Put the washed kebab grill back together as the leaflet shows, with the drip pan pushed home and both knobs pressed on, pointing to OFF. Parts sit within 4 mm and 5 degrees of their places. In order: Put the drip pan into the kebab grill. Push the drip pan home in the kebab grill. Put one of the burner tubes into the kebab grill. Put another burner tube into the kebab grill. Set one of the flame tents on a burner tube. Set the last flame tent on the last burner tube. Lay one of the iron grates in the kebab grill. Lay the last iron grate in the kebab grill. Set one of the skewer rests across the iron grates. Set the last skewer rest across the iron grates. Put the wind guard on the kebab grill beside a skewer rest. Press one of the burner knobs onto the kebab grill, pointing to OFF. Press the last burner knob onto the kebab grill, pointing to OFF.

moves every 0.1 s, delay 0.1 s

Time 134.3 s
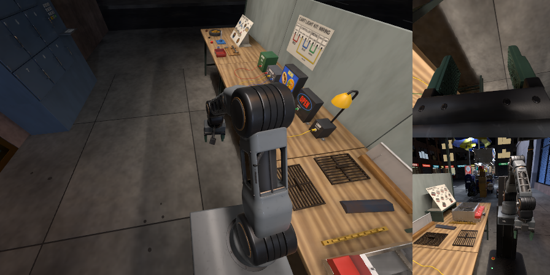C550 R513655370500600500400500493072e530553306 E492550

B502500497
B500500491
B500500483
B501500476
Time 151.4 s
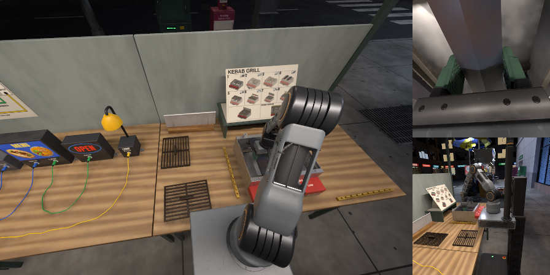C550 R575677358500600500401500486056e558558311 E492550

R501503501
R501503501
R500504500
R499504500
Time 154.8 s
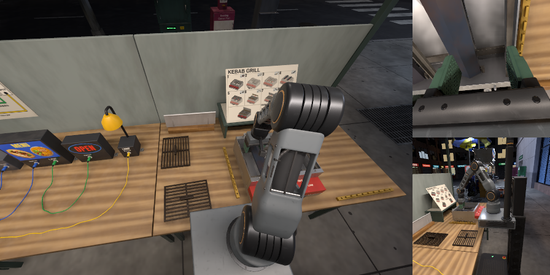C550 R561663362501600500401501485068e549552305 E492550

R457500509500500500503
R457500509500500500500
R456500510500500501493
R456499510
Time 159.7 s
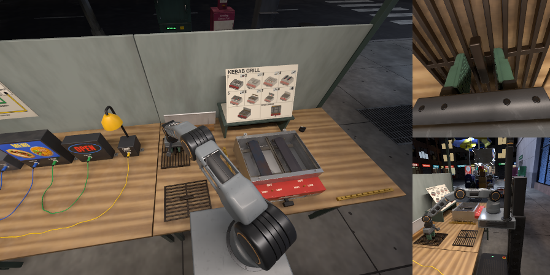C550 R455701386500600500401500488035e496606327 E492550

hold
hold
hold
hold
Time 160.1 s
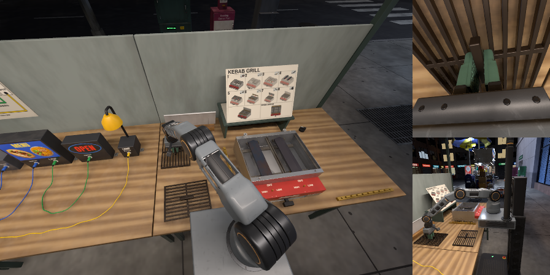C550 R455701386500600500401500488012e496606327 E492550

hold
R500496499
R501491498
R501480496
R501469495
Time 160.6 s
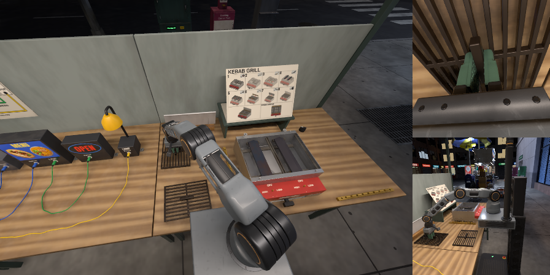C550 R456700385500600500401500488012e497605326 E492550

R506460491
R513461487
R519465485
R524470483
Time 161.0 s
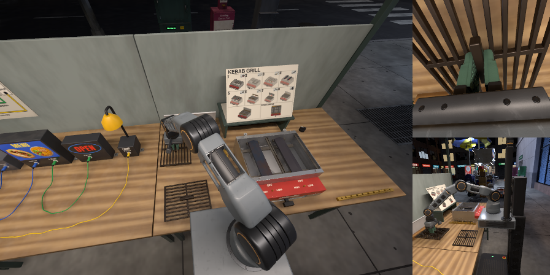C550 R459686381500600500401500488012e499591323 E492550

R526471482500499500500
R528471482
R527472482
R526472483
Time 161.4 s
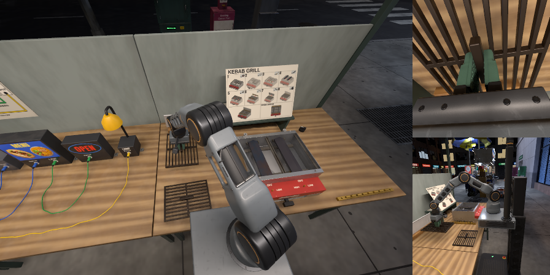C550 R470675373499600501401499487012e505574318 E492550

R527472483
R528472484
R528473484
R529474486
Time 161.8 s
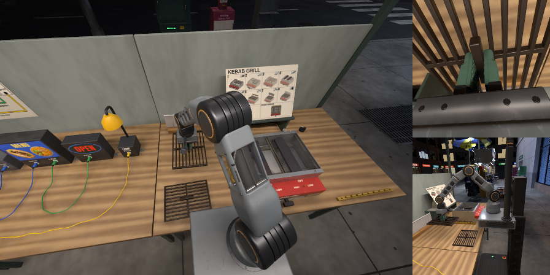C550 R482665366499600501401499487012e513562310 E492550

R533480489
R537486492499499499500
R539492495
R539495497500500500500
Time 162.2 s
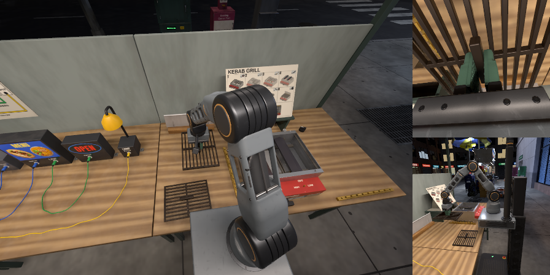C550 R496659362500600500401500486012e521554304 E492550

R540496498
R540496499
R540496498
R540496498
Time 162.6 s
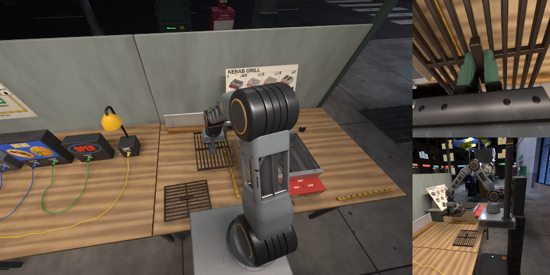C550 R513659361500600500401500486012e529551302 E492550

R540497498
R540497499
R539497499
R540496499
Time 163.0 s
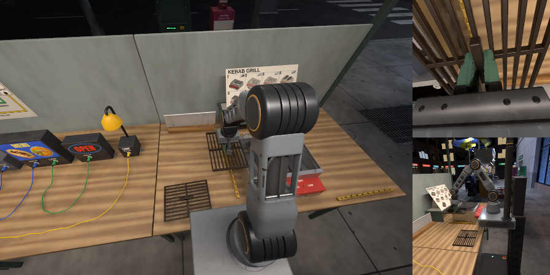C550 R530659360500600500401500487012e536549300 E492550

R540496499
R540497499
R539497499
R539497499
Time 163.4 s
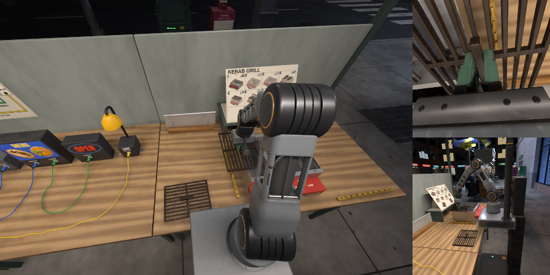C550 R547659360500600500401500486012e542549300 E492550

R539497500
R540497500
R540496500
R540495500
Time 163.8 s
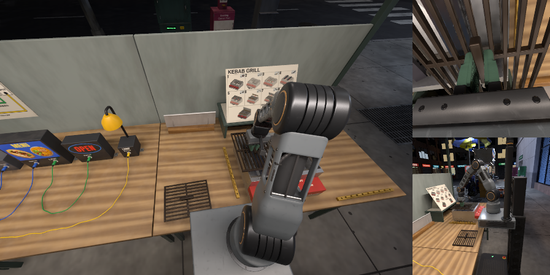C550 R564659360500600500401500486012e549549300 E492550

R539496501
R539496503
R540497504
R541497504
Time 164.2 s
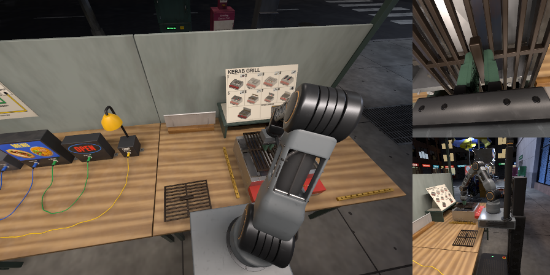C550 R580658360499600500401499486012e556551302 E492550

R541498504
R540497504
R539496503
R539495503
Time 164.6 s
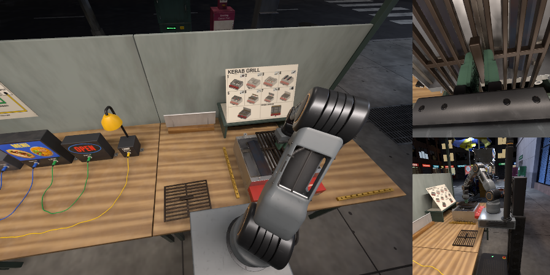C550 R598659362499600500401499487012e564556304 E492550

R540497503
R538499504
R529506503
R518512502
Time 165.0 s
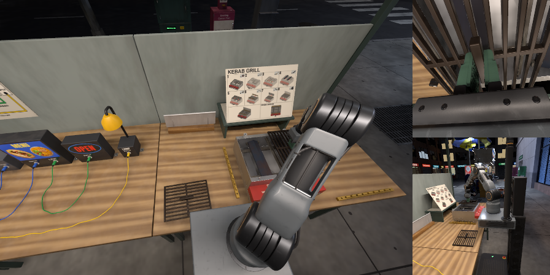C550 R614660364499600500401499486012e572561307 E492550

R507513501
R501508502
hold
R499498500
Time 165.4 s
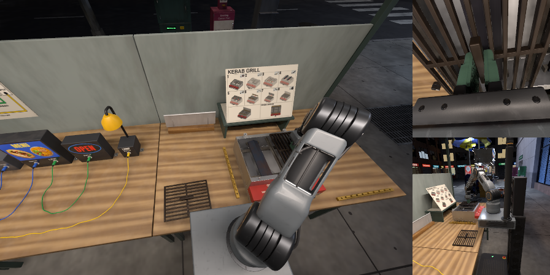C550 R617666364500600500401500487012e576566309 E492550

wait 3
R499497499
R498498499500499500500
R498499499
R498499499
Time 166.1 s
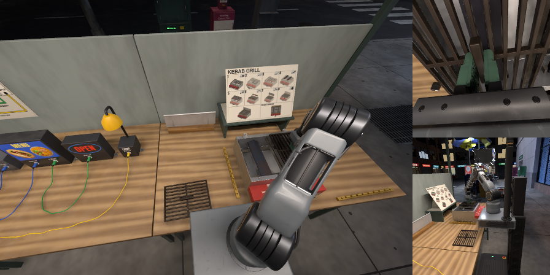C550 R617666364500600500401500486012e576566310 E492550

R499499499
R500499500
R500500500
R500501500
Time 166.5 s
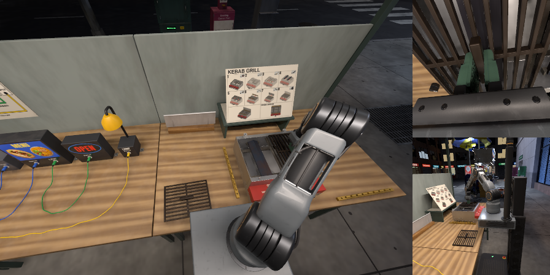C550 R617667364500600500401500486012e576566310 E492550

R499500499
R499499499
R500499499
R500500499
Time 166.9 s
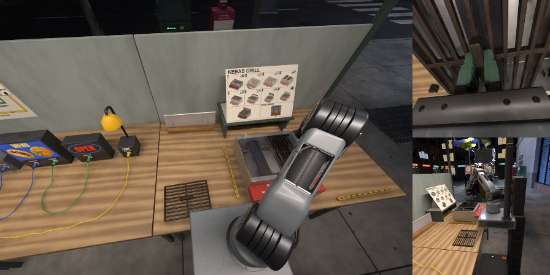C550 R617669364500600500401500486012e576567310 E492550

R500500500
R500499500
R500499500
R500500499
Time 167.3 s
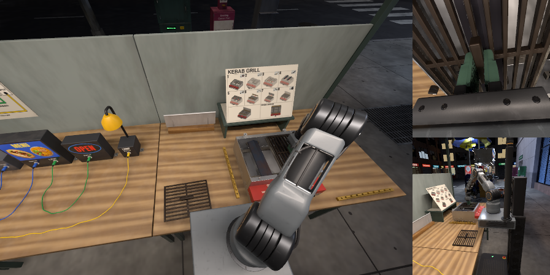C550 R617670364500600500401500486012e577568311 E492550

R499501499
R499502500
R499497500
hold
hold
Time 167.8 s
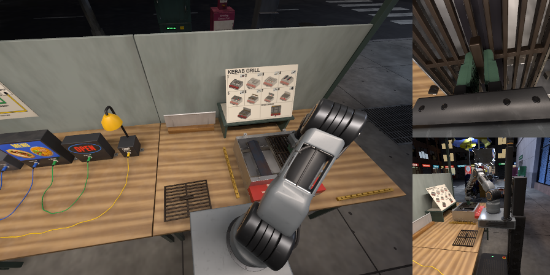C550 R617671364500600500401500486012e577568311 E492550

R500497499
hold
hold
R500496500
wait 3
R499500500500500500522
hold
hold
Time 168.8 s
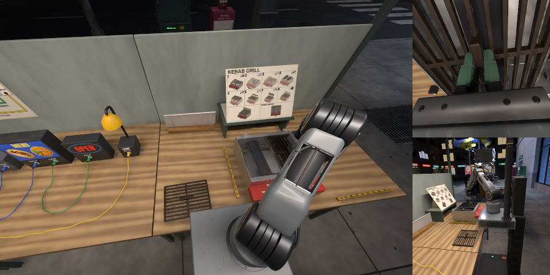C550 R617671364500600500401500486012e577568311 E492550

hold
R500501499
hold
hold
hold
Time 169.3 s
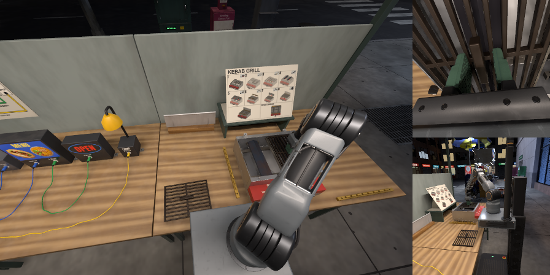C550 R617671364500600500401500486034e577568311 E492550

R500495500
R500489500
R499479499500499500500
R494472498500498500500
R480475496500494500500
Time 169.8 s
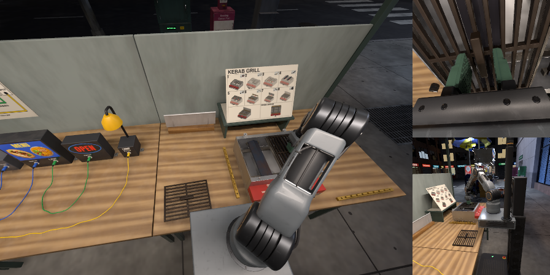C550 R617666364500600500401500485034e576565310 E492550

R465484494500489500500
R458493493500486500500
R456498491500485500500
R457500490500485500500
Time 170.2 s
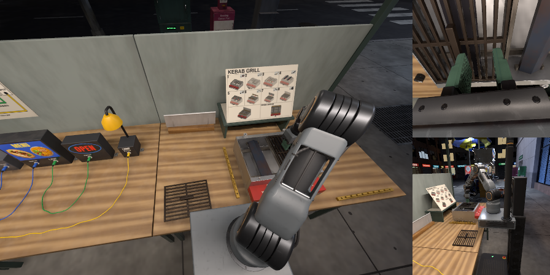C550 R604658362500600501404500472034e567557305 E492550

R456500491500485500500
R455501491499485501500
R455501491499485501500
R456501491500486500500
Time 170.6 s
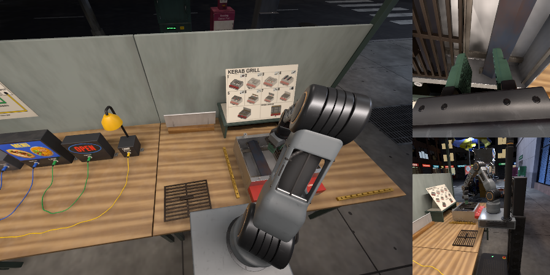C550 R585659358500600500413500451034e558551301 E492550

R456501492500486500500
R455500492500485501500
R455500492500485501500
R455500491500485500500
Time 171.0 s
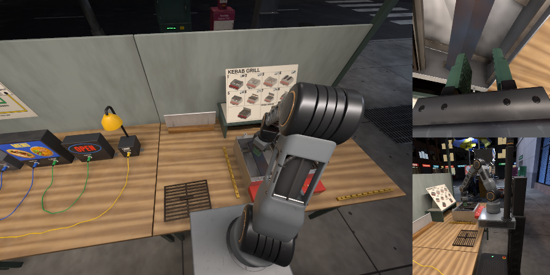C550 R568659355500600500424500435034e550548297 E492550

R455501491500485500500
R455501490500485501500
R455501489499485501500
R457501488500486501500
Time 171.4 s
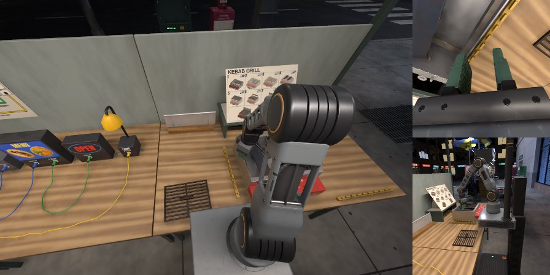C550 R547659350500600500442501418034e543546294 E492550

R458502487500486500500
R459505483500486500500
R460507481500487501500
R461507479500487501500
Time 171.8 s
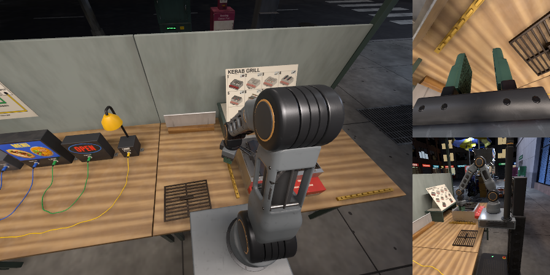C550 R529660344501600500461501408034e536545291 E492550

R462506478499487501500
R462506478500487501500
R462507478500487500500
R462507478500487500500
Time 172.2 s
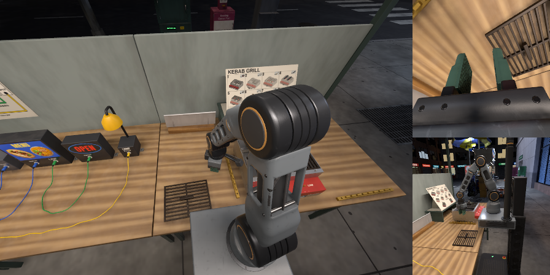C550 R512663334500600500479500402034e530544289 E492550

R461507477499487501500
R461506477499488501500
R462507477500488501500
R463510476500487501500
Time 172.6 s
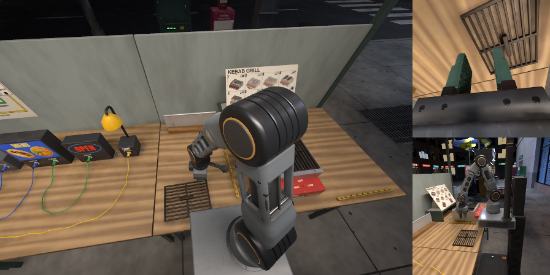C550 R496666325500600500498500400034e523545287 E492550

R466514477500488500500
R474525482499491500500
R484536487499495501500
R493539492500498501500
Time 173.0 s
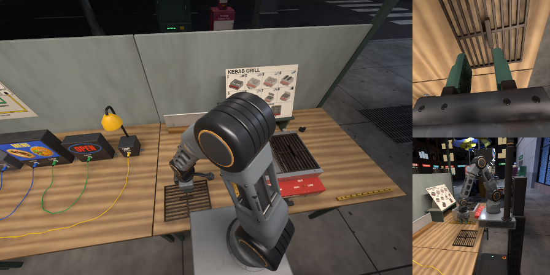C550 R482673315501600500515500401034e513549288 E492550

R498535494
R500525496
R500515498
R499507500
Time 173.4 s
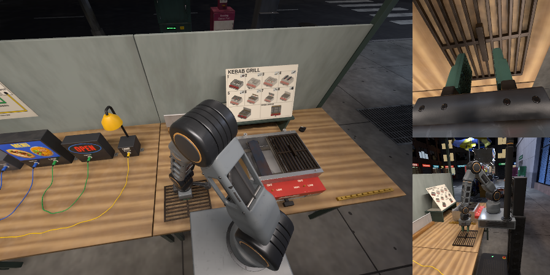C550 R480687312500600500517500401034e502557294 E492550

R500502500
hold
hold
R499503500
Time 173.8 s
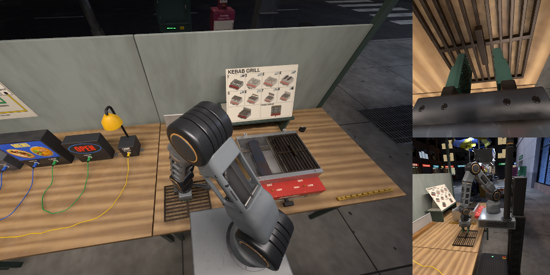C550 R480689312500600500517500401034e501558295 E492550

R498506500
R497511500
R497514500500499500500
R498515500
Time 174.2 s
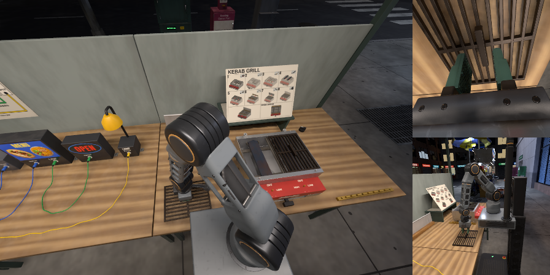C550 R480691312500600500517500401034e499560296 E492550

R498514500
R498514499
R498514500500499500500
R498511500
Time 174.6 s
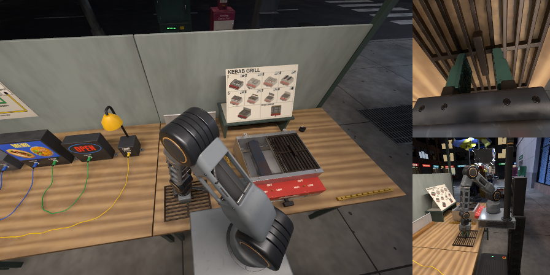C550 R478698312500600500518500402034e494566299 E492550

R499508500
R500504500
R500502500
hold
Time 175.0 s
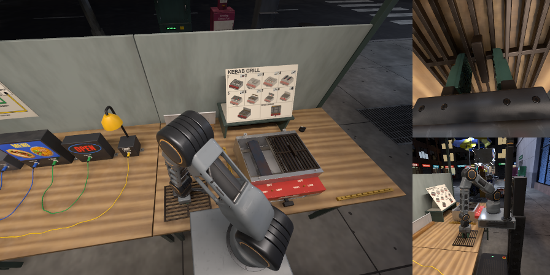C550 R478701312500600500519500402034e492568301 E492550

hold
R500502500500500500466
hold
hold
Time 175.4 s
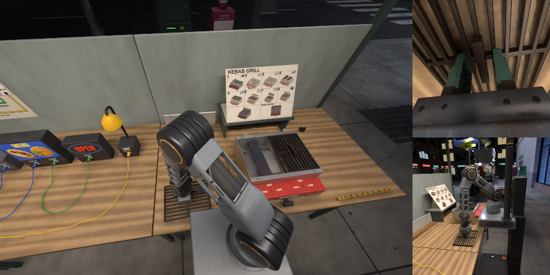C550 R478701312500600500519500402034e492568301 E492550

hold
hold
hold
hold
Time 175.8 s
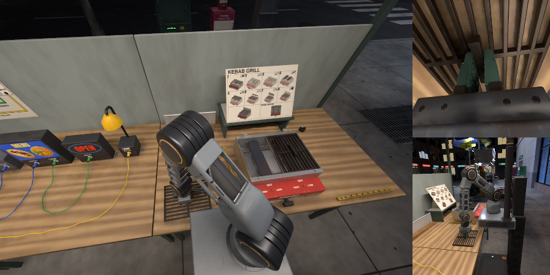C550 R478701312500600500518500402012e492568301 E492550

hold
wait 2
R500498501
R500494502
R500485503
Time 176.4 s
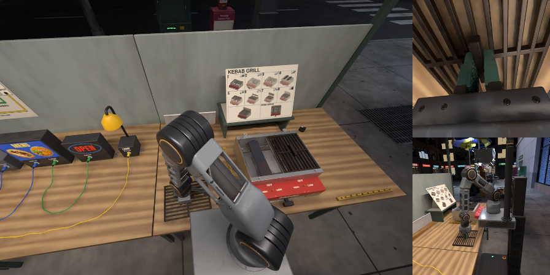C550 R478701312500600500518500402012e492568300 E492550

R501475505500501500500
R504469510500502500500
R507466515500503500500
R508467518500503500500
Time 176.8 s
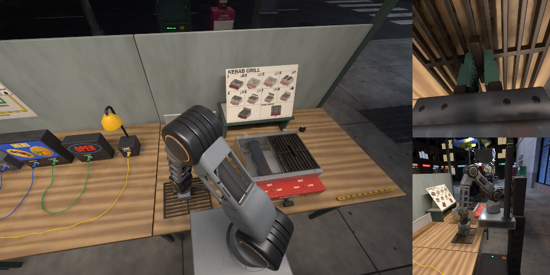C550 R478695313500600500518500402012e498562298 E492550

R509469519500503500500
R509471519501504500500
R510471519501504500500
R512472518500506500500
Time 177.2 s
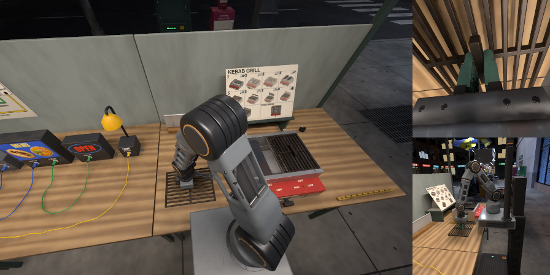C550 R482681322500600500513500401012e508554296 E492550

R515474517500509500500
R519478516500512500500
R523480515500514500500
R526482514501516500500
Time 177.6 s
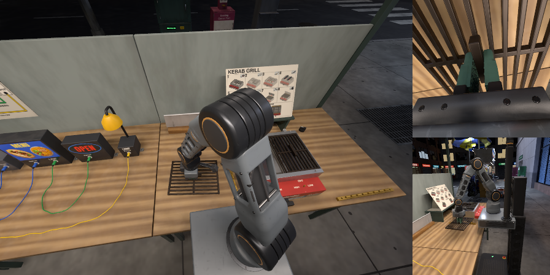C550 R489671329500600500500500400012e517549293 E492550

R526484513501517500500
R526485512500517500500
R525485512500516500500
R525484512500517499500
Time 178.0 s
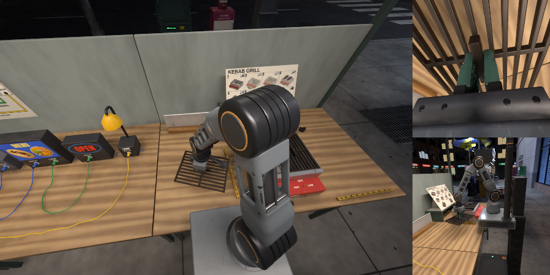C550 R500665335500600500476500403012e524547291 E492550

R526485512500517499500
R527485512500516500500
R528486512500516500500
R530488512500516500500
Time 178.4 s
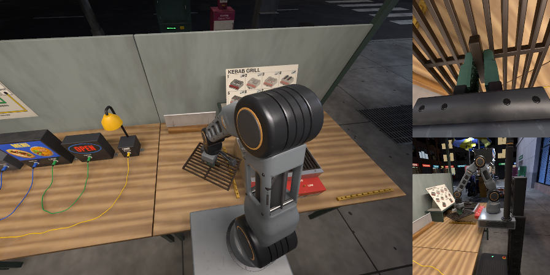C550 R510661339500600500455500411012e531545289 E492550

R532491512501516500500
R532494510500515500500
R532496508500514499500
R532498509500513499500
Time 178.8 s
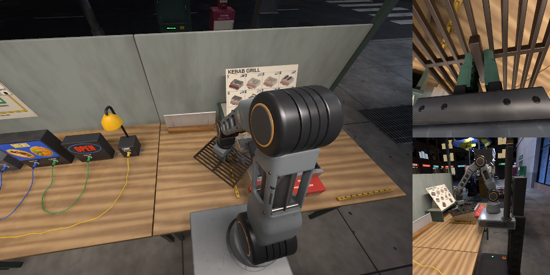C550 R523657344499600500435500424012e535544289 E492550

R532498511500514500500
R532497511500514500500
R533496510500514500500
R533496510501514499500
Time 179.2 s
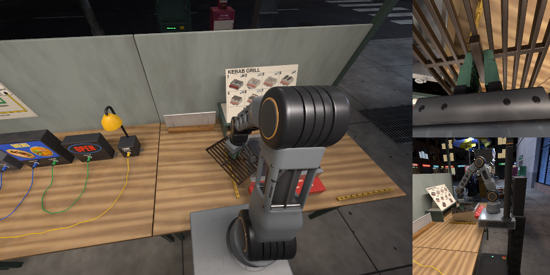C550 R538657349500600500419499441012e540545291 E492550

R533497510500514499500
R532497510500513500500
R532497510500514500500
R532497510500514500500
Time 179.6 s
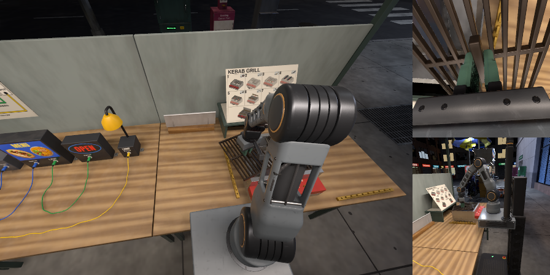C550 R552657353500600500409500459012e545546294 E492550

R533498510500514500500
R532501509500513499500
R530506507501511499500
R522512505501507500500
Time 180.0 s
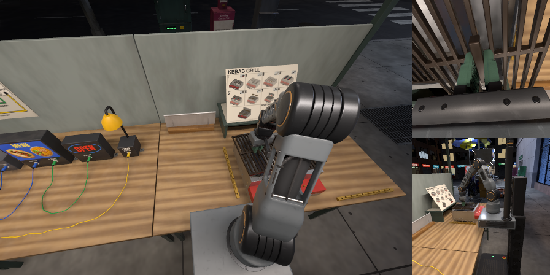C550 R566658357500600500402500479012e550549299 E492550

R514516503500503500500
R507513502
R503507500
R501501500
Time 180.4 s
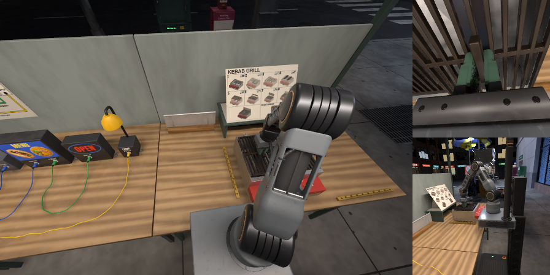C550 R573665358500600500401500485012e554552304 E492550

hold
hold
hold
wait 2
R499498499500501500500
